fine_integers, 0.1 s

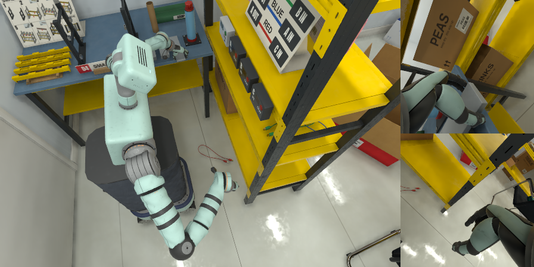R 393 -287 714, -33 0 -94, 94 1 -33, 25, tips 13 13 105, 13 66 105, 5 36 63. L 338 569 824, 0 26 -97, -100 -1 0, 57, tips 13 -4 105, 18 -74 105, 4 -74 105. Base. Camera 241 -586 1829, 8 50 -86, 97 -23 -5
39340,-28691,71394,-20310,-20496,3453,2547,1281,1295,10489,1283,6558,10505,484,3645,6276,33764,56891,82353,-20882,20772,2790,5749,1325,-360,10456,1773,-7366,10509,353,-7373,10527,0,0,0

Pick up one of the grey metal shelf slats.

39359,-28677,71394,-20305,-20495,3439,2544,1294,1280,10490,1278,6559,10502,482,3642,6282,33767,56897,82353,-20884,20774,2785,7457,1318,467,10457,1773,-8298,10510,353,-8291,10528,2,-24,0
